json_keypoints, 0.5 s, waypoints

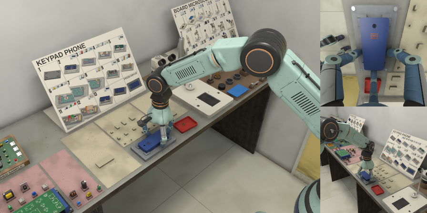R 559 8 28, 1 1 -100, 65 -76 -1, 67, tips 0 -41 146, 37 22 146, -35 20 146. Camera 159 778 866, 36 -69 -63, -89 -46 0
{"arm": {"points": [558.3, 6.3, 147.6, 530.6, 40.9, 27.9, 587.3, -25.3, 27.4], "thumb": [0.0, -41.4, 146.4], "index": [37.1, 21.7, 146.2], "middle": [-34.7, 20.5, 146.4]}}

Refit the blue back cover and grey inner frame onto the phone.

{"arm": {"points": [559.1, 8.0, 155.2, 531.1, 42.8, 35.4, 588.5, -24.1, 34.9], "thumb": [0.0, -42.1, 146.5], "index": [36.9, 21.5, 146.2], "middle": [-36.0, 21.2, 146.5]}}
